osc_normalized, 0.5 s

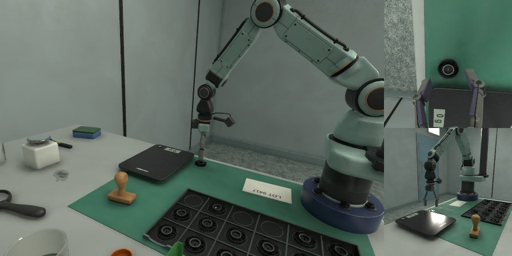R 396 -36 47, 0 0 -100, -34 94 0, 54. Camera 142 593 338, 41 -86 -30, -89 -44 6

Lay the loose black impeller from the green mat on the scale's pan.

[0.000, 0.002, -0.136, 0.000, 0.000, 0.000, -0.17]
